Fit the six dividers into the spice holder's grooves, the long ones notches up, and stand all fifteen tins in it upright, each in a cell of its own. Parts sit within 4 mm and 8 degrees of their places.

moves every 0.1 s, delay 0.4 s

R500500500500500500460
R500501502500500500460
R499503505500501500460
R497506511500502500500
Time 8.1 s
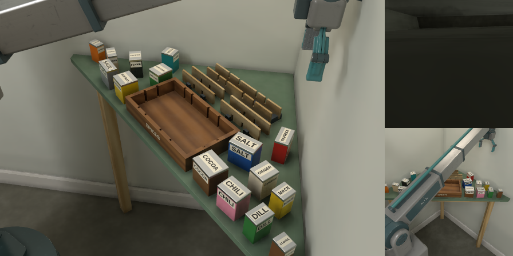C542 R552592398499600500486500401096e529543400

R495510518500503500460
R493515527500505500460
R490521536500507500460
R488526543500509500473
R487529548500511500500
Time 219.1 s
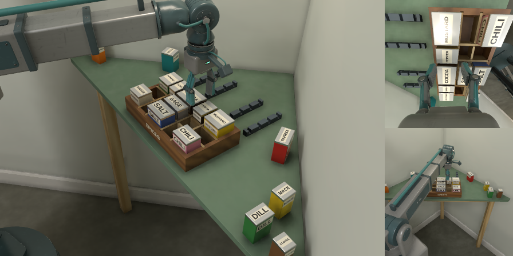C542 R503648452501600501424501435055e479593445

R456500535500476495500
R457500535500476496500
R458500535500476496500
R457499535500476496500
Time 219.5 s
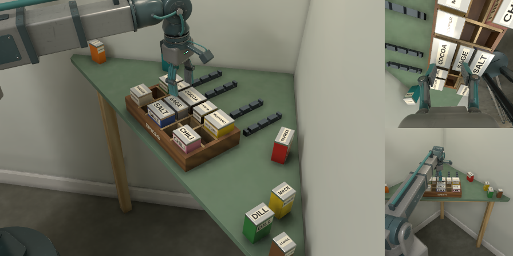C542 R489648463506600501443504418055e464593453

R456498535500477496500
R454498535500477496500
R455499534500477496500
R456500533500476496500
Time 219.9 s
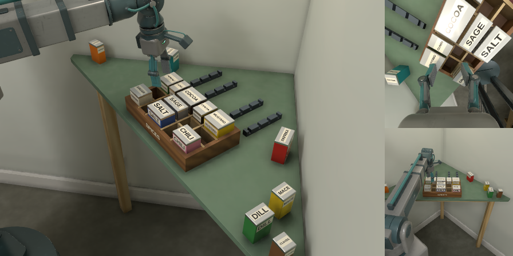C542 R475648474511599503467506406055e448594461

R455501533500476496500
R454501534500476496500
R454500536500477496500
R455498536500477496500
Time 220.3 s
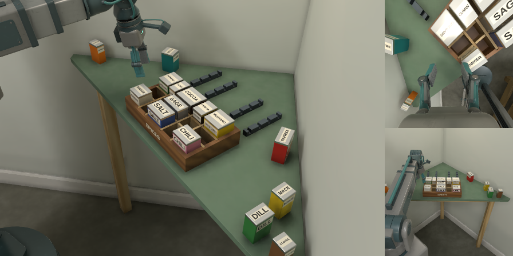C542 R460648485515599505493507400055e433594468

R456498537500476496500
R456499537501476496500
R455500537501476496500
R454500537500476496500
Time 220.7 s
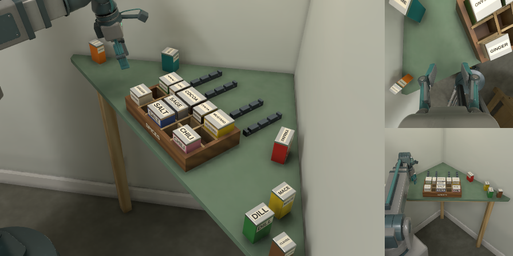C542 R446648496517598509520506402055e418594474

R454499537500477496500
R455499536500477496500
R460499533500479496500
R467500529500481497500
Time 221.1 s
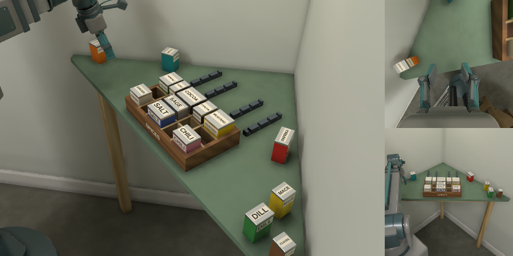C542 R431647508519597514545504411055e405594481

R477502525501486498500
R485505522501491499500
R492507521
R497508521
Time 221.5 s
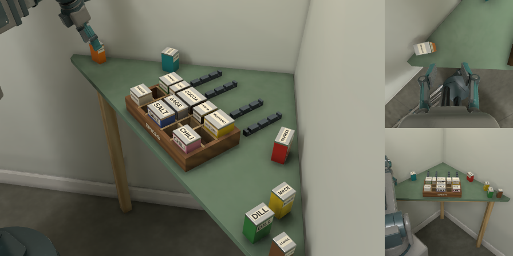C542 R417647519520596518566501425055e393595488

R500509522
R501509520
R501508517
R501507513
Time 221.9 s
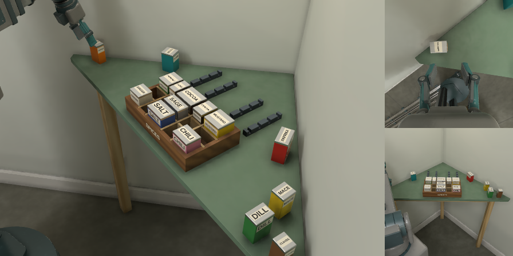C542 R412649528520596521574500432055e388596494

R501504508
hold
hold
hold
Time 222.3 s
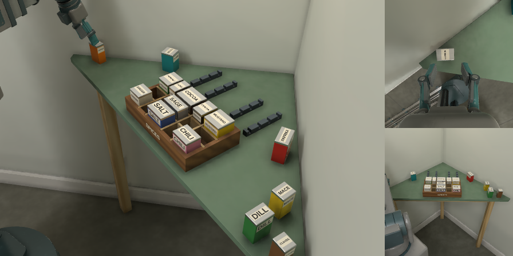C542 R412651533519596521574500432055e389598499

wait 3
R500502502
R501504504
R502506505
R502507506
R502509505
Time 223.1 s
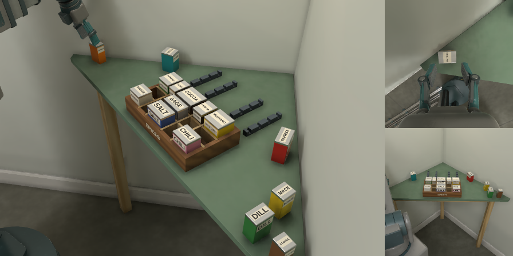C542 R412652535519596521574500432055e389599501

R502511505
R503512504
R503512503
R503511502
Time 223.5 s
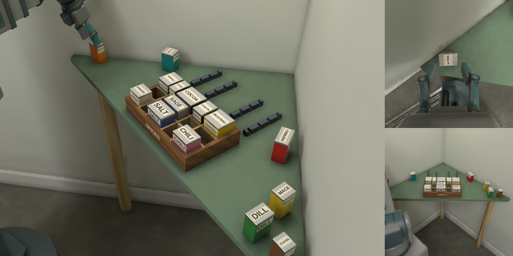C542 R413654536519596521574500432055e390600502

R502510502
R502506501
hold
hold
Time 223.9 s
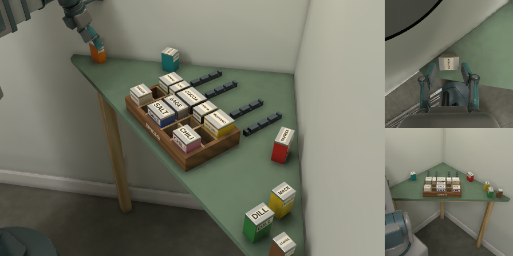C542 R414658537519596521574500432055e390604503

hold
R500500500499500500460
R500500500499500500460
R500500500500500500460
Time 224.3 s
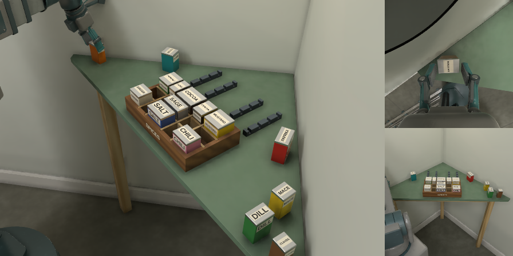C542 R414660538519596521574500432055e391605504

R500500500500500500460
R500500500500500500460
R500500500500500500490
R500500500500500500490
R500500500500500500490
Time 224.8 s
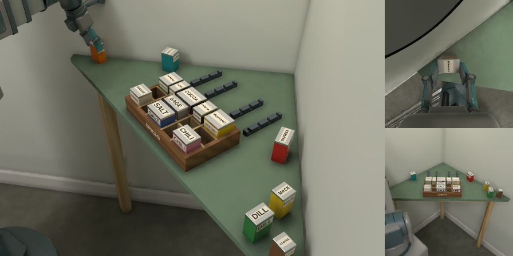C542 R414660538519596521574500432044e391605504

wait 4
R500496500
R500492499
R500484497
R499478494
R498470488
R497464482
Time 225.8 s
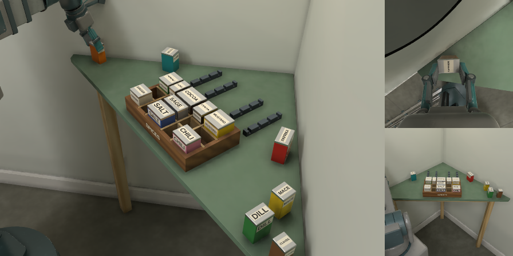C542 R414659538519596521574500432044e391604504

R497458477
R499456475500501500500
R505464474500506500500
R512475472500513500500
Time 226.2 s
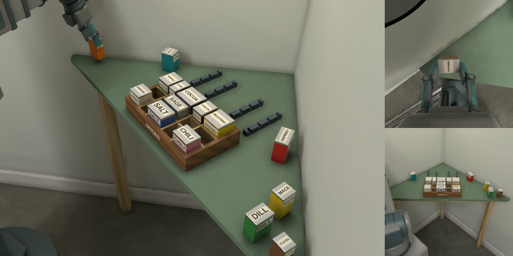C542 R414654536519596521574500432044e391600503

R519488470500519500500
R524496467500523500500
R527500467500525499500
R528500467500525499500
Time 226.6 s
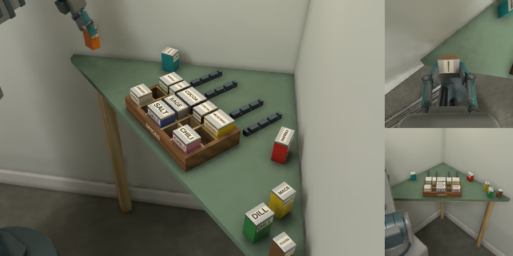C542 R414640528519596521573500431044e390589495

R528499467499525499500
R529498465499525500500
R528497466500525500500
R527497466500525500500
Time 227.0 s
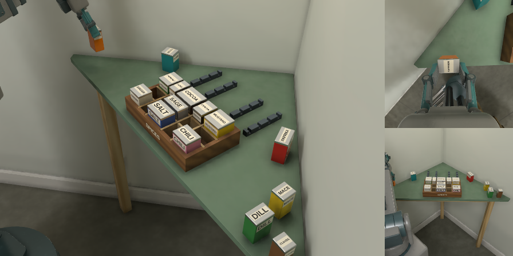C542 R422637517524596515552500415044e394587488

R526498467500525500500
R526500467499525500500
R528501467499526499500
R529502467500526499500
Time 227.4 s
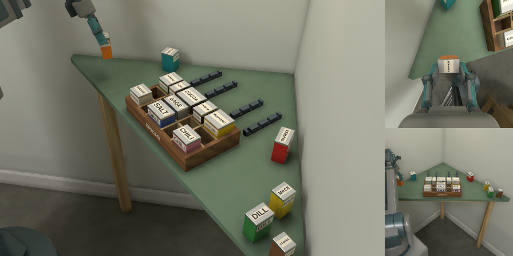C542 R430637508527596508530500405044e399587484

R529500467500525499500
R527499467500525500500
R525498466500525500500
R524498466499525500500
